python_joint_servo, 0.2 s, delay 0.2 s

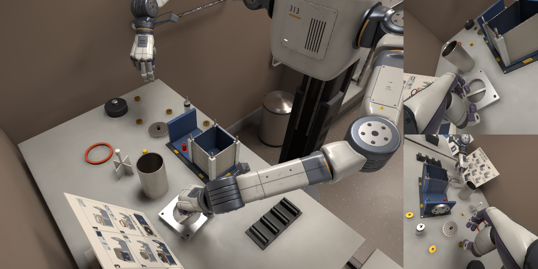R joints 10 91 -14 113 104 -51 -24, 459 -378 1098, 0 0 -100, 75 66 0, 28, tips 15 25 124, 23 69 125, 6 68 125, -10 41 66, -21 39 59. L joints 73 21 -87 54 110 -57 -60, 652 78 950, -1 3 -100, -15 99 3, 17, tips 17 -25 106, 17 -69 107, 6 -44 74, -10 -40 66, -21 -39 60. Torso joints 811. Base. Camera 907 404 1678, -46 -53 -71, -73 68 -3
right.servo_j([0.166, 1.589, -0.237, 1.975, 1.808, -0.894, -0.420])
right.gripper.move(0.028)
right.move_thumb(0.015, 0.025, 0.124)
right.move_index(0.023, 0.069, 0.125)
right.move_middle(0.006, 0.068, 0.125)
right.move_ring(-0.010, 0.041, 0.066)
right.move_little(-0.021, 0.039, 0.059)
left.servo_j([1.274, 0.374, -1.514, 0.938, 1.913, -1.002, -1.052])
left.gripper.move(0.017)
left.move_thumb(0.017, -0.025, 0.106)
left.move_index(0.017, -0.069, 0.107)
left.move_middle(0.006, -0.044, 0.074)
left.move_ring(-0.010, -0.040, 0.066)
left.move_little(-0.021, -0.039, 0.060)
torso.move(0.811)
base.move(0.000, 0.000, 0.000)

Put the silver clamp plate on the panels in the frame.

right.move_middle(0.006, 0.069, 0.125)
right.move_ring(-0.010, 0.040, 0.066)
left.servo_j([1.209, 0.307, -1.477, 0.779, 1.925, -1.023, -1.218])
left.gripper.move(0.018)
left.move_thumb(0.017, -0.024, 0.106)
left.move_index(0.017, -0.070, 0.108)
left.move_ring(-0.010, -0.040, 0.067)
